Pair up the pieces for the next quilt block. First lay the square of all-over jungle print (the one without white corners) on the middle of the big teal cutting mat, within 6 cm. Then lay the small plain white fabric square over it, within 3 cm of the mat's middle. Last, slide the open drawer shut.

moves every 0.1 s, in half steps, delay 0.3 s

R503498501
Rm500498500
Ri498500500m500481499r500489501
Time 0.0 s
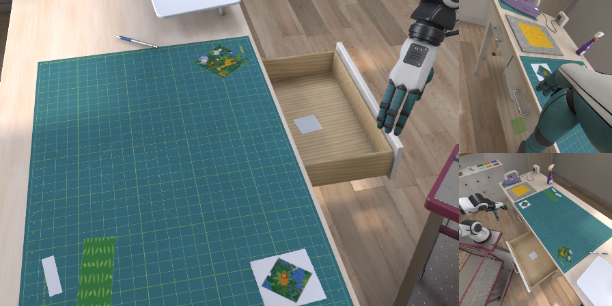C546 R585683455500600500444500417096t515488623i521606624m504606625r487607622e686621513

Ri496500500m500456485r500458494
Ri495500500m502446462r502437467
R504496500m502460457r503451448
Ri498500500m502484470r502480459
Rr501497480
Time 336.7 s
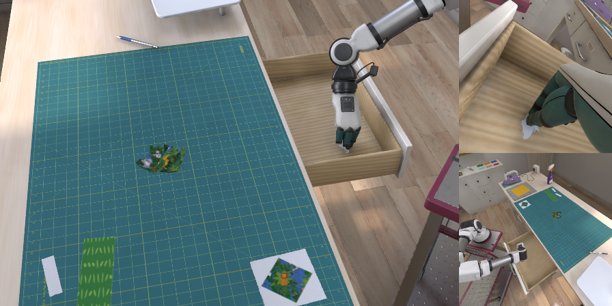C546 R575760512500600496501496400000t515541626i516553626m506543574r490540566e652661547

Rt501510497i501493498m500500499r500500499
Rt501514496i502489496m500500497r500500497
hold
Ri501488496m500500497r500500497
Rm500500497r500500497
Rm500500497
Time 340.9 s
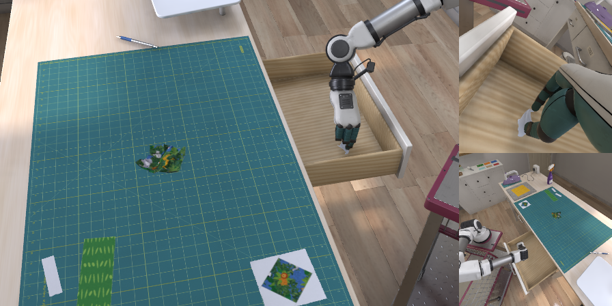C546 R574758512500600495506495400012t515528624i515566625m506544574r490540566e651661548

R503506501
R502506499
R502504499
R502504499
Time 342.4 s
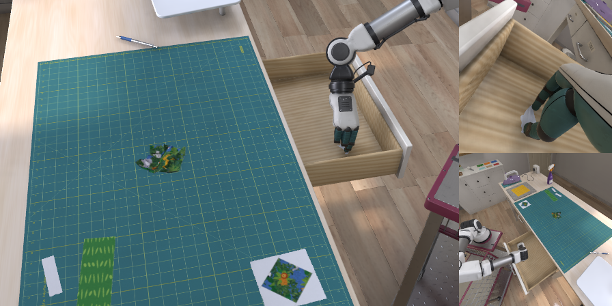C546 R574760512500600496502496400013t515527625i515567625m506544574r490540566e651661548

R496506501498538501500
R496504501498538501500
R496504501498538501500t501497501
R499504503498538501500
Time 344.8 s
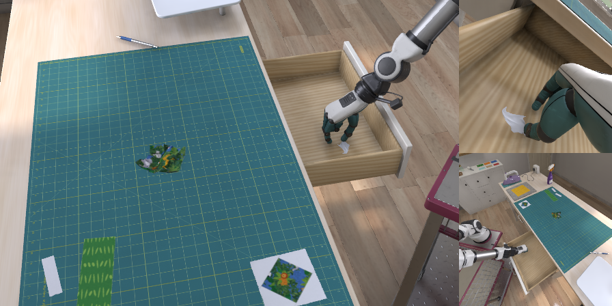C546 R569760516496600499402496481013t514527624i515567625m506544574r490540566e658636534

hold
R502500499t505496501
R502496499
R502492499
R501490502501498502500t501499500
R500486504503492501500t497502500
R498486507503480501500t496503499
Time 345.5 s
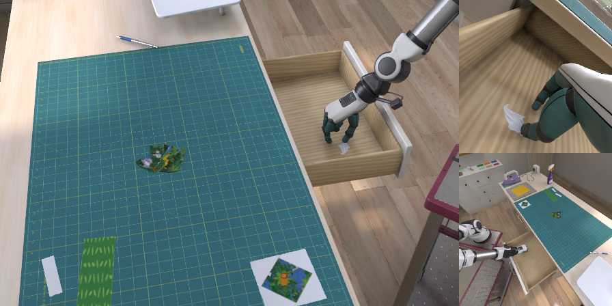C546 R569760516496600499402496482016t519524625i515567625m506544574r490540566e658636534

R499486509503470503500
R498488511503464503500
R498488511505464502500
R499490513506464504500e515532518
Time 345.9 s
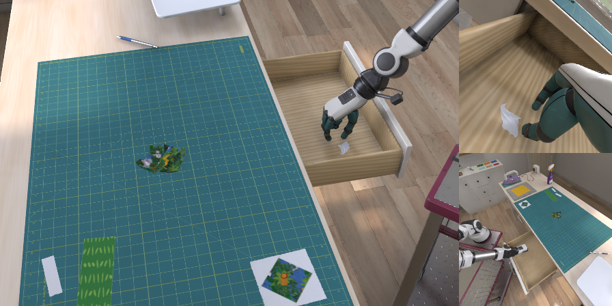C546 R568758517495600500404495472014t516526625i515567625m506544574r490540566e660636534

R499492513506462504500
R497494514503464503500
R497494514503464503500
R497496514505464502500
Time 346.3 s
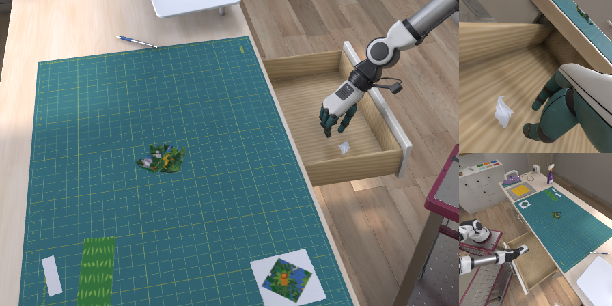C546 R567756520492600502416495447014t515527624i515567625m506544574r490540566e665643538

R497496514505464502500
R497496514505464502500
R495496515503464503500
R495496515503464503500
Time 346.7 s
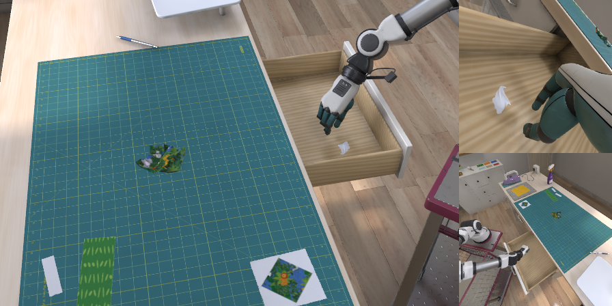C546 R566756523490599503433495426014t515527624i515567625m506544574r490540566e666651542

R495498515506462504500
R494498513506464504500
R496500512505464502500
R497500514505464502500e469518509
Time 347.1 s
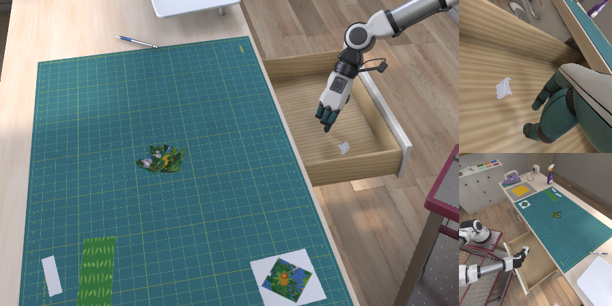C546 R564755526486599503456497410014t515527624i515567625m506544574r490540566e665658546

R497500514505464502500
R497500514505464502500
R496500512505464502500
R494500513505464502500
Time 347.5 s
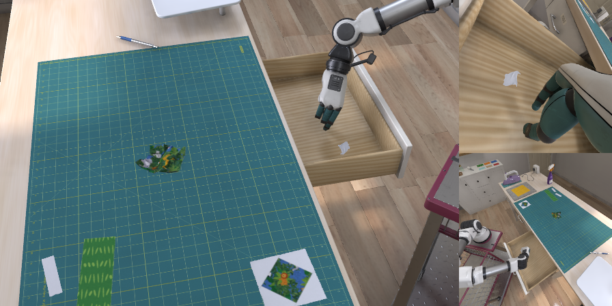C546 R563756529483598503482500402014t515527624i515567625m506544574r490540566e660663548

R494502513505464502500
R496502512505464502500
R497502514505464502500
R497500514505466502500
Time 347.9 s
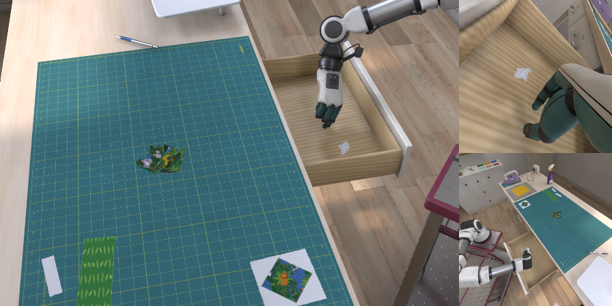C546 R561756532480598501509503400014t515527624i515567625m506544574r490540566e654667550

R497502510505468502500e470502499
R497502510505474502500e467488493
R499500509503478501500e469480490
R500500506503484501500e476486494
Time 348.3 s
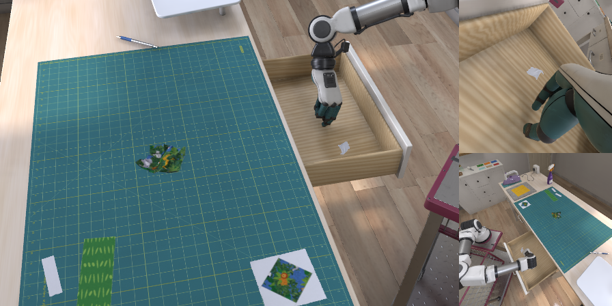C546 R560757534478598499534507406014t515527624i515567625m506544574r490540566e648671551

R501500504503488501500
hold
hold
hold
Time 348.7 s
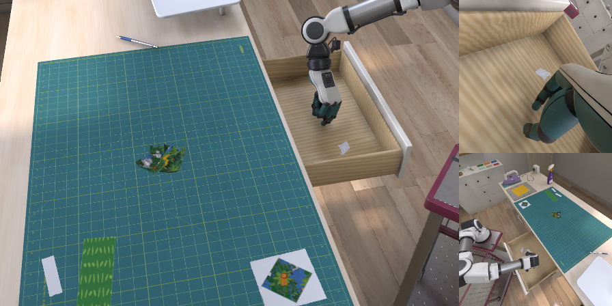C546 R560758536477597498548509413014t515527624i515567625m506544574r490540566e642668549

Rt504502501i500504500m500500501
Rt528515497i499523500m499502517r500499507
Rt546534485i503550492m498527545r498508533
Rt544550468i508563477m497579543r495550553
Rt518556458m499598513r492593530
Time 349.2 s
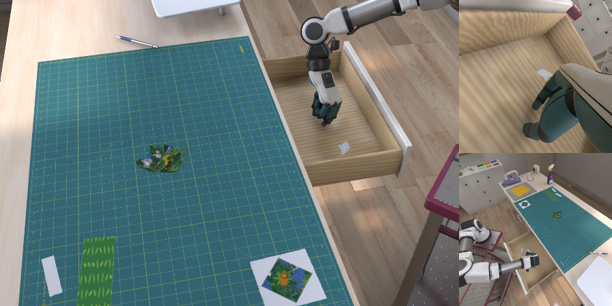C546 R560758536477597498549510413014t519528625i515569626m506544575r490540566e642668549

Rt495545464i508522484m500578480r493593494
Rt488526479i505509492r498555476
Ri503507493m501511490
Rt494503499m501504497
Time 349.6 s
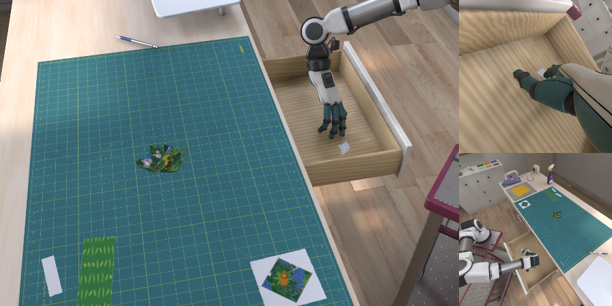C546 R560758536477597498549510413033t569586588i523635605m503632619r483611619e642668549

R503500501m500501499
R501506502t498500501
R501512502t500501500
R502514499
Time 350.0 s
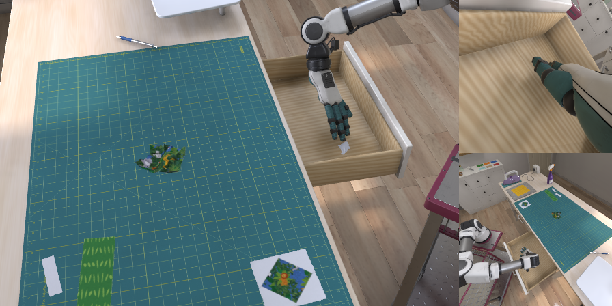C546 R560758536477597498549510413030t556604574i527643597m505654602r482645598e642668549

R502512499
R503508501t501500500
hold
hold
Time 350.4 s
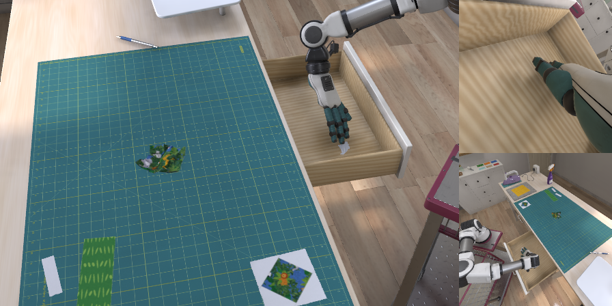C546 R559761536477597498549510413029t556604575i527643597m504653602r482645598e641670550

R502498499
Rt498501500
hold
R499500498501494502500
R491504493499482503500t501500500
R488510492497480503500
R492516496499488503500
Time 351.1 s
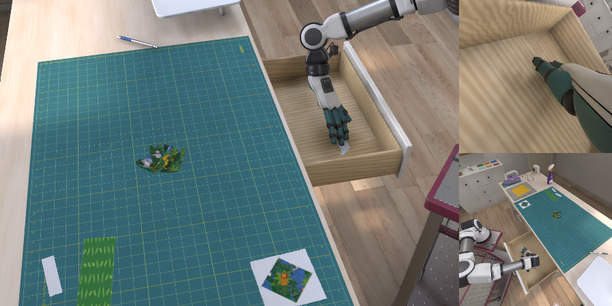C546 R559762536477597498549510413029t556604575i527643597m504653602r482645598e641671550

R500516504t499500500
R499516509t498501500
R497516516m502498503
R498510522t500501500i502497504m503496506
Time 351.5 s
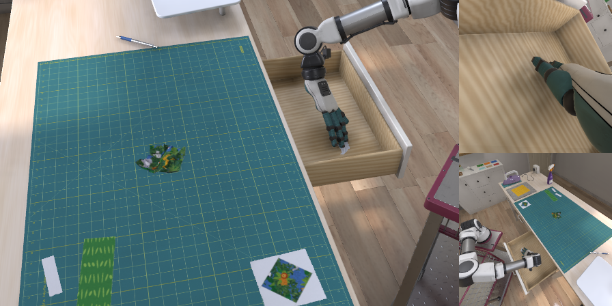C546 R557765535476597494558510419031t557603574i526644596m503654600r482645598e638674550

R496506536t500500499i503496505m504493509
R495504549t501500500m505492510
R493504562t499500500i503495506m505491511
R491506572i503494507m505491511
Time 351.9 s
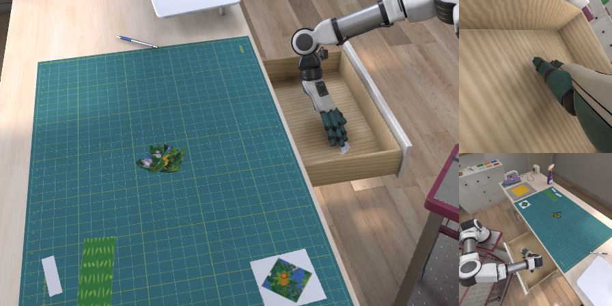C546 R557767537477597493558507419034t556604574i525647592m502659595r482645598e636677551

R491506578t499500500m505489512
R492504582t498501500i502493507m505488512e475516496
R492506582i502493508m505488513
R491508578m505488512
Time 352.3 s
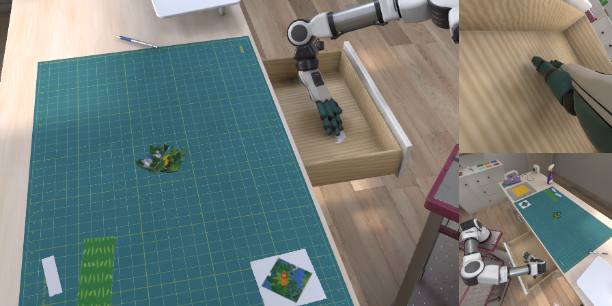C546 R555767549477597492558507419034t557603574i526646594m503658597r482645598e633680551

R489510574t501499500m505488512
R490510570t501500500
R493510560i502494506m506488513
R494508547
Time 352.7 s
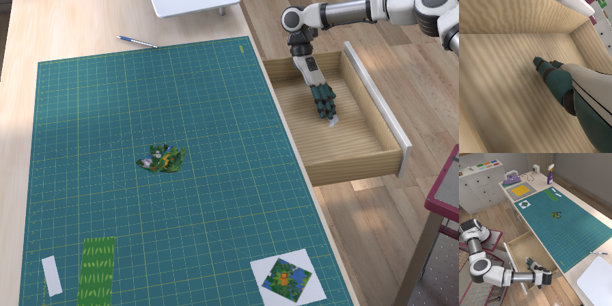C546 R553766565478597491558506419030t555604574i527644596m503655599r482645598e626686550

R496508529m506487513
R498510518m505486513
Rm505486514
hold
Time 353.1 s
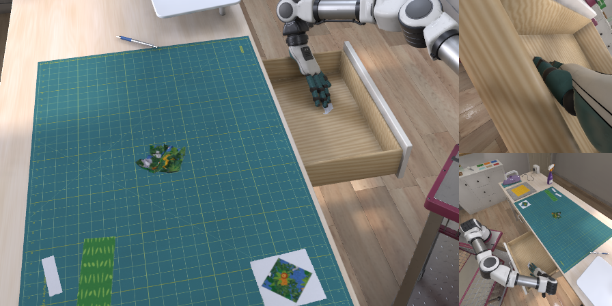C546 R551766577478597491558505419030t556604574i527643597m504655600r482645598e618692548

Rm505485514
R502510499m506485515
R503510490
R508512459m505485515
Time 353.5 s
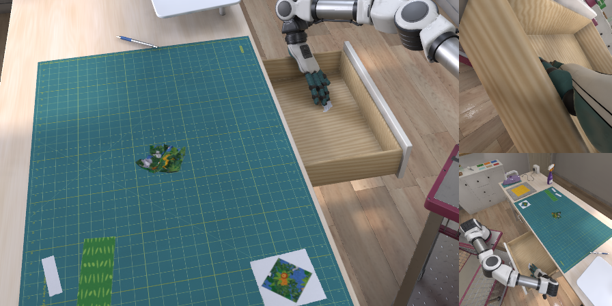C546 R551766578478597491558505419030t556604574i527643597m504655600r482645598e616693547

R519514408
R528514370e597430519
R530514358i500498503
R529514355i500498502m502485513
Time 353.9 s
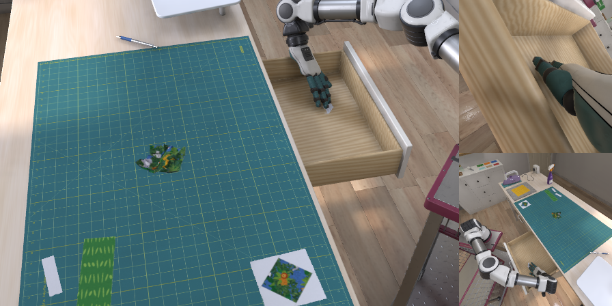C546 R552766572479597490559504419028t556604574i528641599m507654602r482645598e619690548

R531514348i500499501m501486513
R501498497500500500500i495507495m494497503
R494488564503502503500i496507495m498507495
R496488542i497506494m497506495
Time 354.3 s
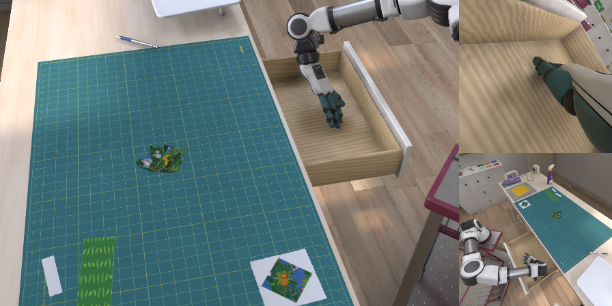C546 R558762546481598489561502420011t556604574i538622612m515637616r482645598e633678551

Ri497506494m496509492
R503496503m497507492
Rm499505494
R503496501
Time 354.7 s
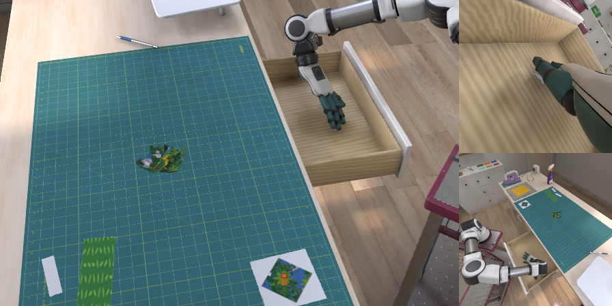C546 R557763547482598488561501421025t556604574i528641599m507647609r482645598e632679550

R502494499
R502492499
R502492499
R503490501
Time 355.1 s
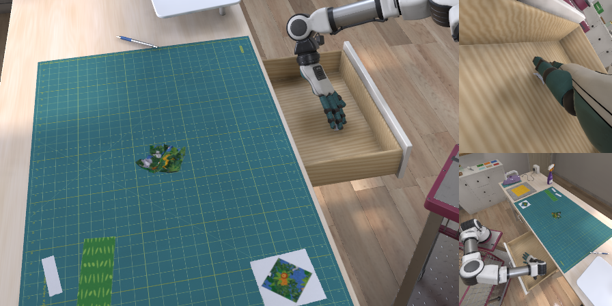C546 R557763548481598489560503420029t556604574i527643597m505653602r482645598e634678550

R503488501
R503486501500508500500
R504486499499516498500
R504486499499526496500
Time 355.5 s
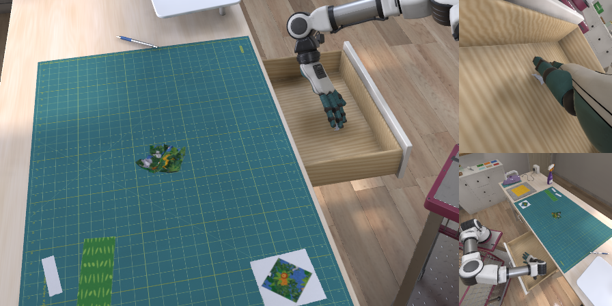C546 R557761548481598489560503420029t556604574i527643597m505653602r482645598e634677550

R504486500499532496500
R504486500499536496500e519486499
R504486500497538497500
R503486501496536495500
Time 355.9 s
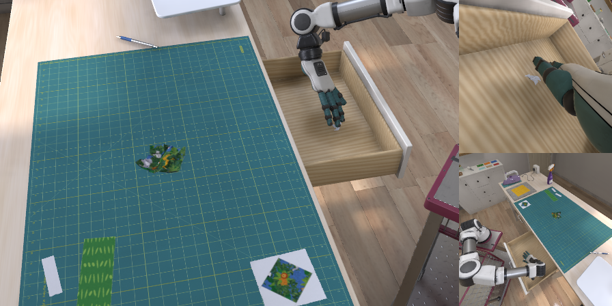C546 R558759548482598492549502413029t556604574i527643597m505653602r482645598e636676550

R503486503498536494500
R503486503499536496500
R505486502499538496500
R505488502497536497500
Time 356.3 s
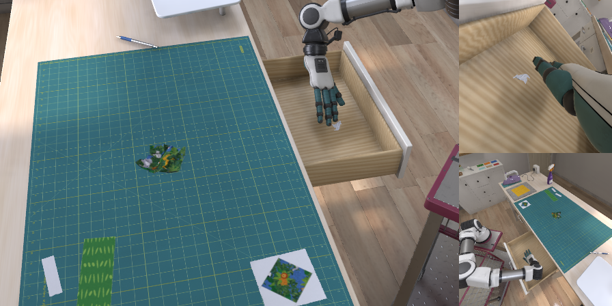C546 R558757548483598495523499403029t556604574i527643597m505653602r482645598e641673551

R508490504499536496500
R507490502499536496500e524478495
R506488504499536496500e521476494
R506488504497538497500e523478493
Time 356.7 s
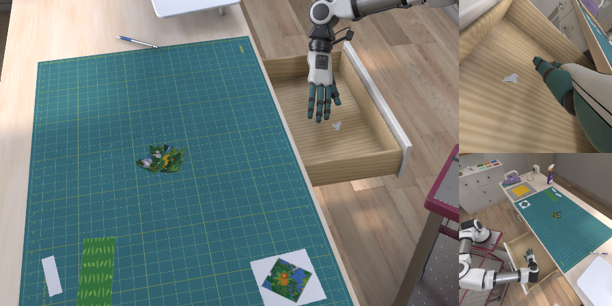C546 R558755549486599498495497400029t556604574i527643597m505653602r482645598e647670550

R506488504497538497500
R506490504499536496500
R508490505499536496500
R509490507499536496500
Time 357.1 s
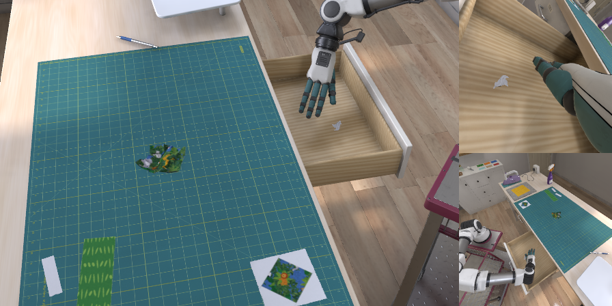C546 R559753550489599500468497405029t556604574i527643597m505653602r482645598e652664549

R508490505499536496500
R508492505499536496500
R509492507499536496500
R507494506499534496500
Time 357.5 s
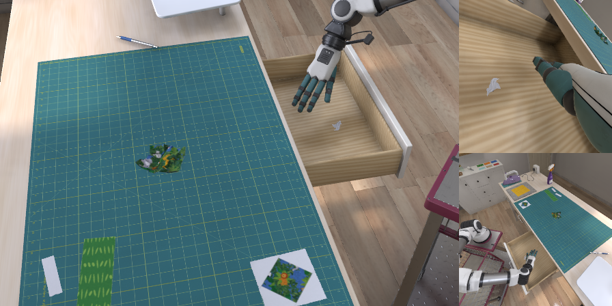C546 R561751551493600502444497417029t556604574i527643597m505653602r482645598e657659547

R507494508499532496500
R507494506499528498500
R508496504499524498500
R505496502499518498500
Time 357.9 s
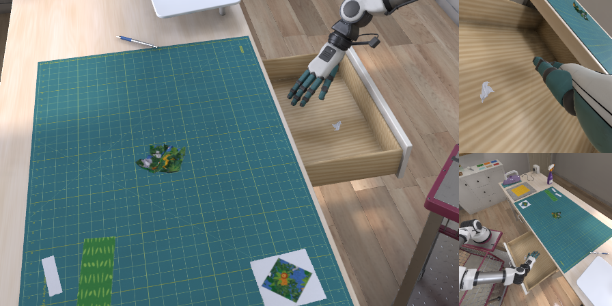C546 R562750552497600502424499435029t556604574i527643597m505653602r482645598e660653544

R505496502499512498500
hold
R503496501500502500500
hold
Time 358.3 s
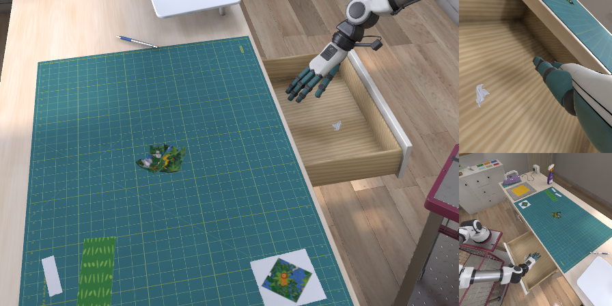C546 R563750553499600502414500449029t556604574i527643597m505653602r482645598e662649542

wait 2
Rt507495503i499497504m499496504
Rt521473517i494487513m499465522r501483513
Rt517443536i491475521m499415514r504437522
Rt488419545i491468521m501404478r507405493
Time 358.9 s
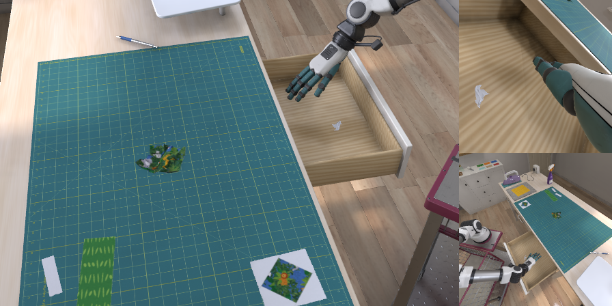C546 R563750554499600502413500450029t556604574i527643597m505653602r482645598e662648541

Rt442411532i494475513m503434451r506420458
Rt448441515m502476460r508463449
Rt464468499r502492475
Rt488488497m500499495r500499493
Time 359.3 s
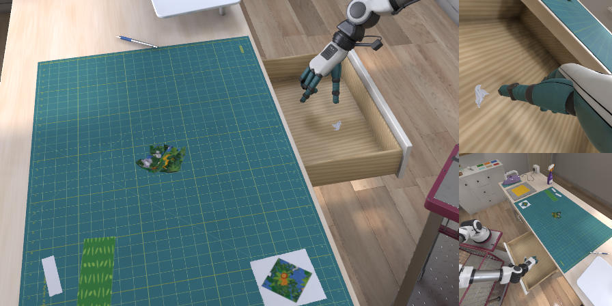C546 R563750554499600502413500450034t565535618i517613621m505555603r484558608e662648541

Rt493495498r500500496
hold
hold
hold
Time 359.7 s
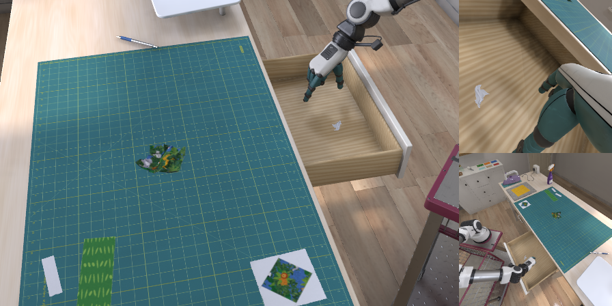C546 R563750554499600502413500450071t518489623i515605623m506543575r490540569e662648541

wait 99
R502498499
R503498497498504501500
R502498493498510501500
R502496489500514500500
R501496487500518500500
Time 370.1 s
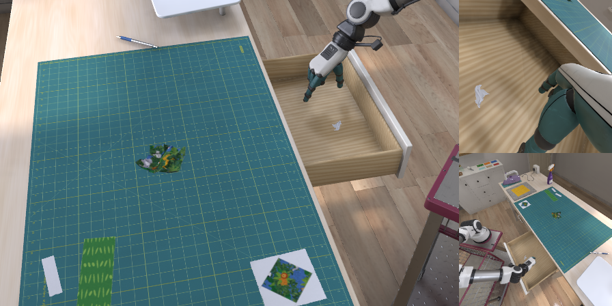C546 R563750553499600502413500450071t515488623i515605623m506543574r490540566e662648541

R503494484500526500500
R503496480499530498500
R502496476499532498500
R502496476500534500500
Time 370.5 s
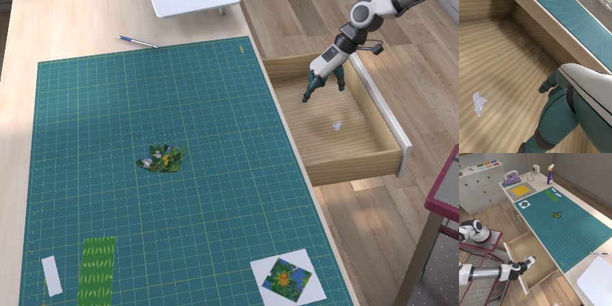C546 R563750551500600501408500461071t515488623i515605623m506543574r490540566e662645539

R505496474500536500500
R507496474499536498500
R505496474497538499500
R505498474498536501500
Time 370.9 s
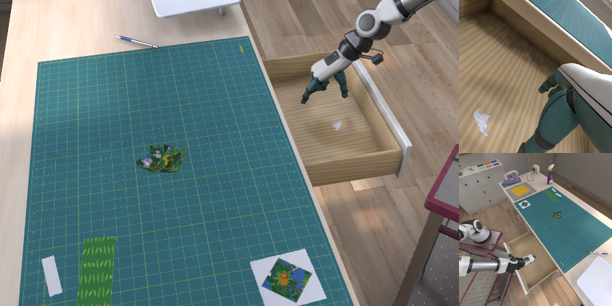C546 R563750546501600501401501485071t515488623i515605623m506543574r490540566e659636534

R507498474499536498500
R511498477499536498500
R510498475499536498500
R512500474499536498500
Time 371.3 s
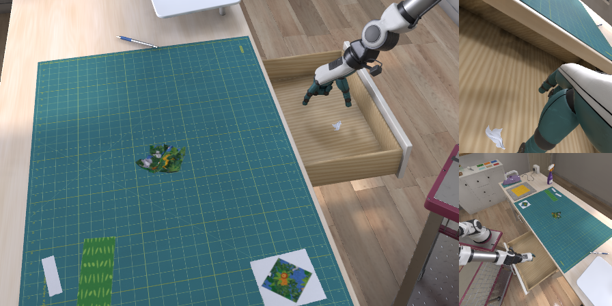C546 R564750540501600499401501512071t515488623i515605623m506543574r490540566e653627526

R512500474499536498500e458472462
R511498477499536498500e465480468
R512500474499536498500e468484471
R512502474499536498500e470488477
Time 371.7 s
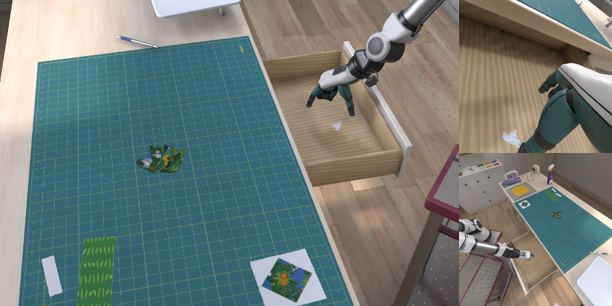C546 R566750535502600497408503539071t515488623i515605623m506543574r490540566e644619517

R512502476499536498500e474492482
R513500478501536497500e478496487
R513500478499536498500e483500494
R513502478499536498500e485504501
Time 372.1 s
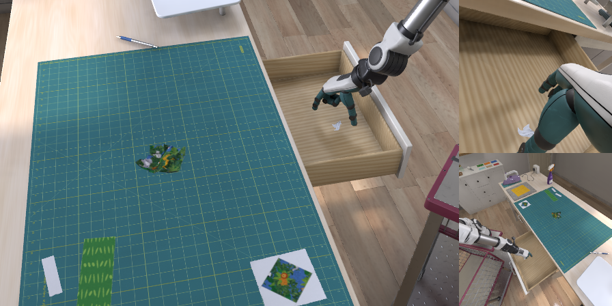C546 R568751530502600496422504562071t515488623i515605623m506543574r490540566e638615511

R515504477499534498500e486508507
R515506477499536498500e488514513
R514506480499536498500e488518519
R514508480499534498500e488522524
